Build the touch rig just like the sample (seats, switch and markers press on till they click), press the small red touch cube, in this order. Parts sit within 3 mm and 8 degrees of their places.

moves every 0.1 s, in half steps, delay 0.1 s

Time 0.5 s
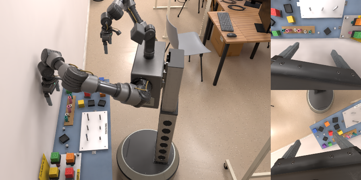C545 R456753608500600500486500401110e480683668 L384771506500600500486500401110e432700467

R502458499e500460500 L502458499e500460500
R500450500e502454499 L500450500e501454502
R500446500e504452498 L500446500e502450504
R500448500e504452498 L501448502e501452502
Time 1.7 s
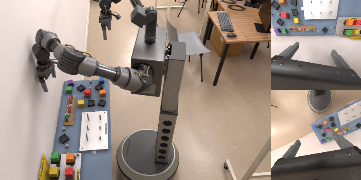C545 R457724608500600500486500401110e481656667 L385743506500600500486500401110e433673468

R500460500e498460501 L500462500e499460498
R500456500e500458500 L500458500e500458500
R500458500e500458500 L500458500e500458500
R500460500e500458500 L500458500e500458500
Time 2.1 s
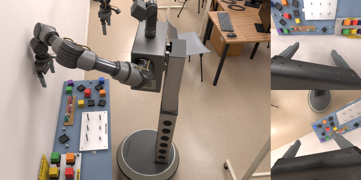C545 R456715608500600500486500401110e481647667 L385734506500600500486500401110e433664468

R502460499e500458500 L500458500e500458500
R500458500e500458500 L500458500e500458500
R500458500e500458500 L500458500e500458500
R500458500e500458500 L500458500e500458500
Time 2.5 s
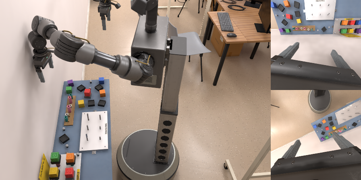C545 R457707608500600500486500401110e481638667 L385725506500600500486500401110e433655468

R500460500e498460501 L500460500e500460500
R500466500e496462502 L501466502e498462496
R500474500e495468503 L500476500e496470495
R500486500 L502488499
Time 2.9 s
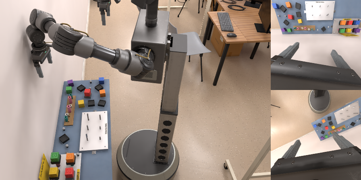C545 R457699608500600500486500401110e480630667 L385717506500600500486500401110e432646468

hold
L500498500
hold
hold
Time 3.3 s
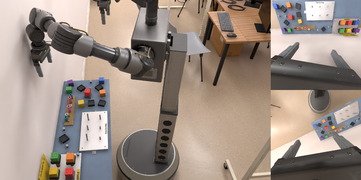C545 R456698608500600500486500401110e480628668 L385716506500600500486500401110e432645467

hold
R505488506500504500500e519486502 L509512491e506498484
R511478515500508500460e543476507 L519530480e512496468
R523486531500518500460e561478522 L532548465e518498452
R540504548500526500460e561496542 L543558456e518512439
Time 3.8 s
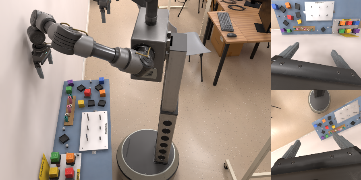C545 R457696610500600500483500401110e484625668 L386720504500600500486500401110e433644464

R548518561500534500460e556516560 L553570452e515528427
R548524566500536500460 L551574452
R537522556500530500460 L540560462
R527518540500522500466 L529544471
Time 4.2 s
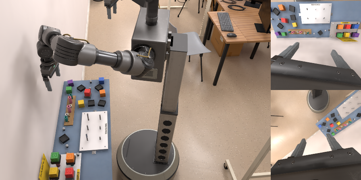C545 R466699621500600500462500408066e496627679 L396734494500600500486500401110e436649450

R522514529502516499500 L522536477
R522514528502516499500e547494511 L521534475
R520512524502514499500e588456486 L524534476
R517506518500512500500e603436461 L525532478
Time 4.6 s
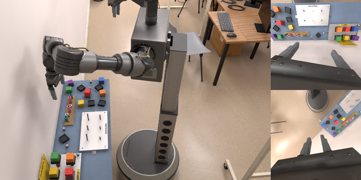C545 R471702629500600500449500414032e504630686 L401742489500600500486500401110e438654443

R511500510e568456466 L525530478e505528473
Re526484486 L520530477
L517530479
L512528483
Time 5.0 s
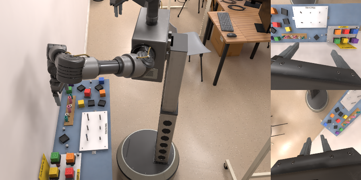C545 R474703631499600500444500417032e518621680 L407749484500600500486500401110e439660437

L507516492
L505504497
hold
hold
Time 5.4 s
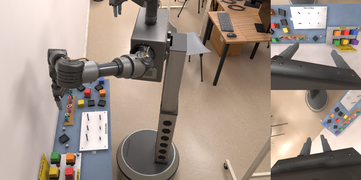C545 R473703632500600500444500417032e518621680 L408753482500600500486500401110e440662434

hold
B500500503
B499500508
B497500516
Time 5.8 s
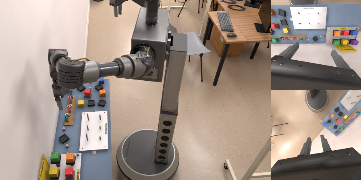C545 R473703632500600500445500417032e517621680 L409753482500600500487500401110e441662434

B496500524
R503498497 B495500533
L503500497 B494500539
L501500497 B492500546
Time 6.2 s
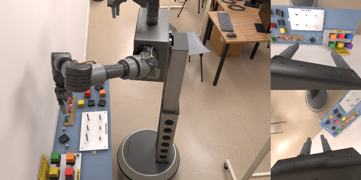C545 R470703627500600500450500413032e510621678 L416753473500600500493500400110e450662428

R499500498 L501500497 B491500552
B491500558
B490499563
B489499569
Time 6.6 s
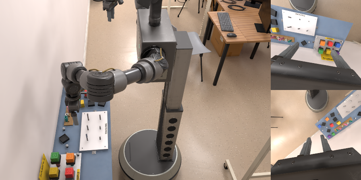C545 R463703617500600500462500407032e495621672 L430753457500600500507500400110e475662415

B488499573
B487499576
R502500499 B487499578
L503498501 B487499580
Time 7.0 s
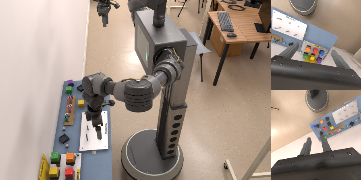C545 R456703597500600500486500401032e475621660 L462753434500600500531500405110e512662405

B487499582
B487499582
B486499582
B486499581
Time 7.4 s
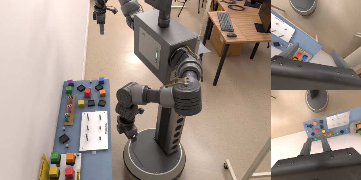C545 R453703576500600500511500401032e456621642 L500753420500600500553500415110e555662404

B487499580
B488499578
R498500501 B488499574
B488499571
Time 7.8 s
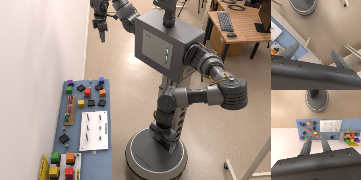C545 R456703555500600500534500406032e442621619 L539753415500600500572500431110e596662413

B489499566
B490499561
B491499556
B492499550
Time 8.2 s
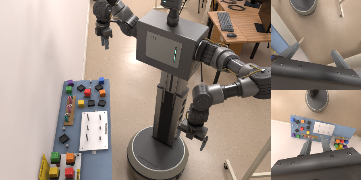C545 R462703538500600500553500415032e435621599 L572753418500600500585500447110e628662428

L497500499 B493499543
R498500501 B494499537
B495499529
R499500503 B497499521
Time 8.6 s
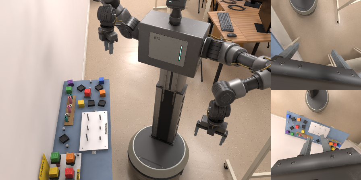C545 R468703528500600500564500423032e433621584 L593753424500600500591500459110e648662441

L498500501 B498499514
R496500502 L496500500
hold
hold
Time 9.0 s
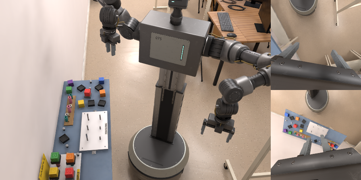C545 R470703525500600500568500426032e433621580 L600753427500600500593500463110e654662446

hold
hold
hold
R491510491500500500504e485512483 B500500500
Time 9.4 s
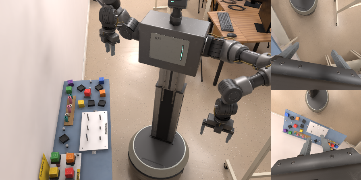C545 R469703525500600500567500426032e433621580 L599753427500600500593500463110e653662446

R475524479e467528462
R457542465500504500500e450548444
R444556460500508500500e440564437
R433570460500512500500e443568449
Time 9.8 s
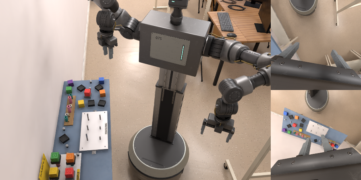C545 R465708522500600500567500425036e427627573 L600753427500600500593500463110e653662446

R429576466500518500500
R430578477500522500500
R430578486499526503500
R429582493499532503500
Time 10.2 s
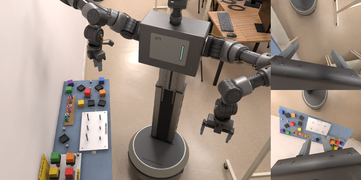C545 R453721515501600501559500419036e416641565 L599753427500600500593500463110e653662446

R427584499499534503500e464562508
R427584505498536501500e469562514
R430586510498538501500e470562521
R434582515498538501500
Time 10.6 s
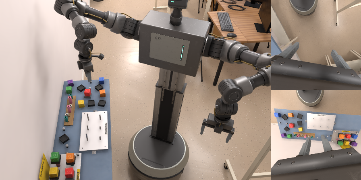C545 R436741514501600501536501407036e408654565 L599753427500600500593500463110e653662446

R437582520499538503500
R440578523499538503500e475574531
R441580525498540501500e479576536
R440580528498540501500e483576539
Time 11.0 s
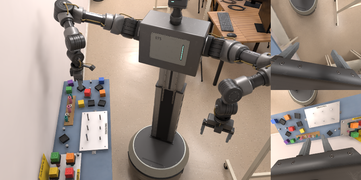C545 R423758518500600501510501400036e403668571 L600753427500600500593500463110e653662446

R443580529498540501500e488566536
R444582532499540503500e492566535
R445584534499538503500e494566536
R448586535500538500500e496560530
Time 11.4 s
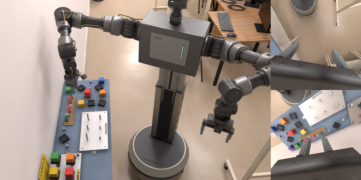C545 R411775524500600500481500402036e400683578 L599753427500600500593500463110e653662446

R448586535498538501500e499548527
R450590534498536501500e501544522 Le500502500
R451594536498534501500
R455594532498530501500
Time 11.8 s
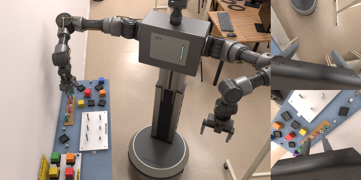C545 R400794531500600501455501411036e399694583 L599753427500600500593500463110e653662446

R460592527498524501500
R470582521498516501500
R480568514498510501500e501534484
R489548505e501526484
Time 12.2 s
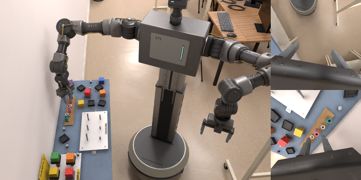C545 R391813538501600501440501420036e400701581 L599753427500600500593500463110e653662446

R495534503e501520488
R499520498
R501510497
R500504500
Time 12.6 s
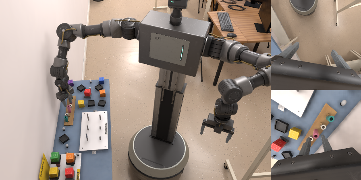C545 R390821538500600500439500421036e400706578 L599753427500600500593500463110e653662446

hold
hold
hold
R500510500
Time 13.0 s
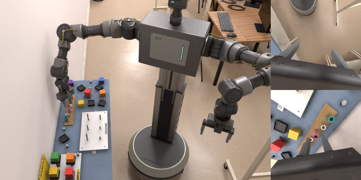C545 R390822538500600500439500421036e400706578 L599753427500600500593500463110e653662446

R501524502503502501500
R501542502
R500552500500500500500
R500544500
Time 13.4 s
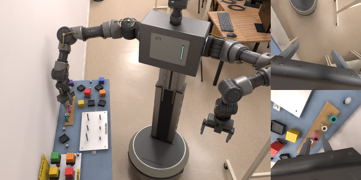C545 R390828539500600501438501422036e400709575 L600753427500600500593500463110e653662446

R500526500
R501510502
hold
hold
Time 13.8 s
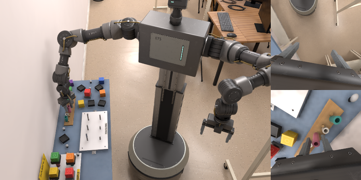C545 R390834539500600501438500421036e401713572 L599753427500600500593500463110e653662446

R500500500500500500464
R499500498
hold
hold
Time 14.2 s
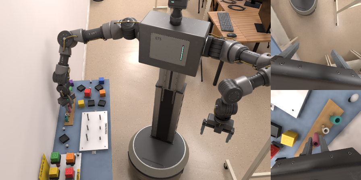C545 R390833539500600501438500421022e401713572 L599753427500600500593500463110e653662446

R501496502
R500482500
R502464499
R511444495
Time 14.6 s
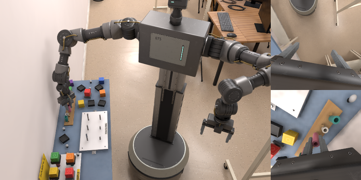C545 R390831539500600500438500421021e401712573 L599753427500600500593500463110e653662446

R520428491
R541428479
R560434468
R574448459
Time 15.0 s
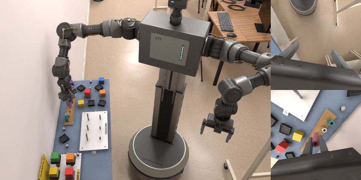C545 R396817536500600500438500421021e400705579 L599753427500600500593500463110e653662446

R580460454
R584470453e499490454
R584478453
R577488458
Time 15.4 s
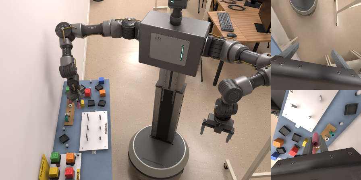C545 R413809526500600500438500421021e399702574 L599753427500600500593500463110e653662446

R566498465
R545510477
R525518488
R511520495
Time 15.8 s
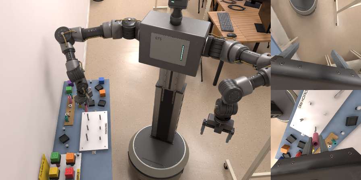C545 R425809520500600501438500421021e400703563 L600753427500600500593500463110e653662446

R504516498
R500510500
R500504500
hold
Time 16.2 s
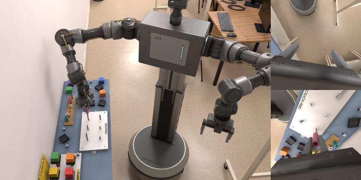C545 R425812519500600501438500421021e401706561 L599753427500600500593500463110e653662446

R500500500
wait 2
R500506500
R498512501498500501500
R498514501
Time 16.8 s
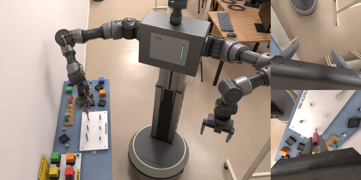C545 R425813519500600500438500421021e401706561 L599753427500600500593500463110e653662446

R500512500
R500512500
R500516500
R500528500
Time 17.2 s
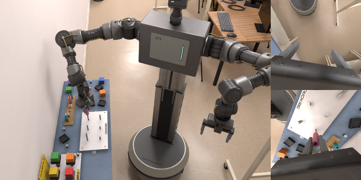C545 R425816519500600500438500421021e401707561 L599753427500600500593500463110e653662446

R500538500
R501544502
R500546500
R500546500
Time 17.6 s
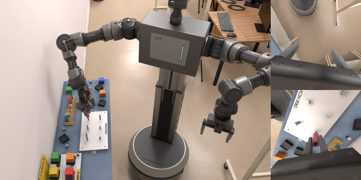C545 R425824519500600500438500421021e402712559 L599753427500600500593500463110e653662446

R500542500
R500530500
R500516500
R500506500
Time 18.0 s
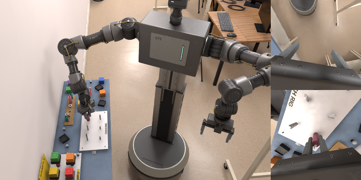C545 R425832519500600500438500421021e404717556 L599753427500600500593500463110e653662446

hold
hold
R500504500
hold
R500500500
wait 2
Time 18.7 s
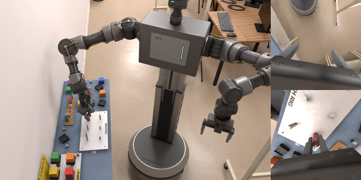C545 R425832519500600500438500421021e404717556 L600753427500600500593500463110e653662446

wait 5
R500500500500500500515
hold
hold
hold
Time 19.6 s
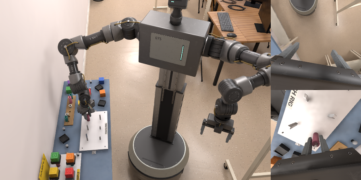C545 R425832519500600500438500421032e404717556 L599753427500600500593500463110e653662446

R500496500
R501484502
R499468503
R492448506
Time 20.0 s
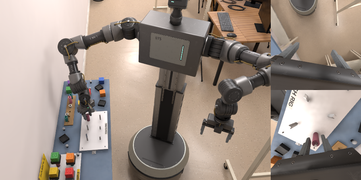C545 R425831519500600500438500421036e404716557 L599753427500600500593500463110e653662446

R483438515500504500500
R460454534500510500500
R438478553502512499500
R426496563502514499500
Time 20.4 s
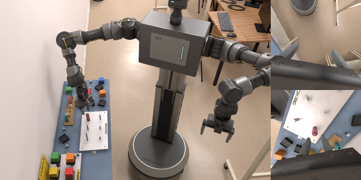C545 R421820523499600499436499423036e401710565 L600753427500600500593500463110e653662446

R425504561500516500500
R427512560500516500500
R428516559500514500500
R430520559500514500500
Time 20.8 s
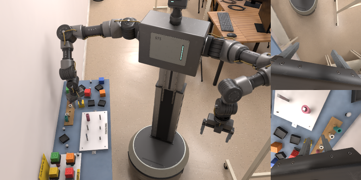C545 R405820536500600500428500431036e400707578 L599753427500600500593500463110e653662446

R432526558500514500500
R445528547500512500500
R457530535500508500500
R477528517
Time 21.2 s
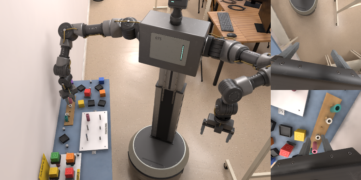C545 R392826547500600500421501438036e401708585 L600753427500600500593500463110e653662446

R492526506499502503500e500510485
R500518500
R500510500
R501504502500500500500
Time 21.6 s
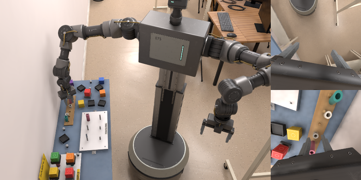C545 R389831549500600500420500440036e401710582 L599753427500600500593500463110e653662446

hold
hold
hold
R499502498
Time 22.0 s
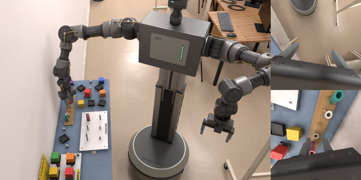C545 R389832550500600500420500440036e401710582 L599753427500600500593500463110e653662446

R500512500
R502524499
R501532502
R500534500
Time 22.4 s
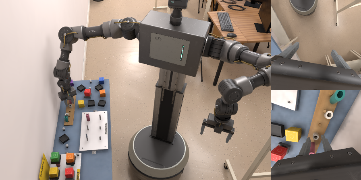C545 R389834550500600500420500440036e401712581 L600753427500600500593500463110e653662446

R501526502
R502516499
R500506500
R500502500
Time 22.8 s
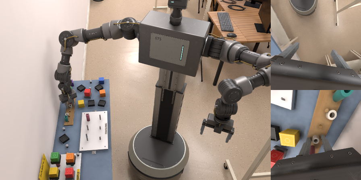C545 R389840550500600500420500440036e402716578 L599753427500600500593500463110e653662446

hold
R500500500500500500464
hold
hold
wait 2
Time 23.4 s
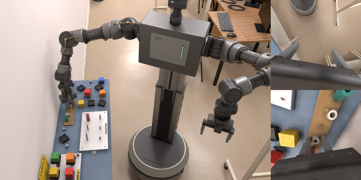C545 R389840550500600500420500440036e402716578 L599753427500600500593500463110e653662446

hold
hold
hold
R500496500
R500482500
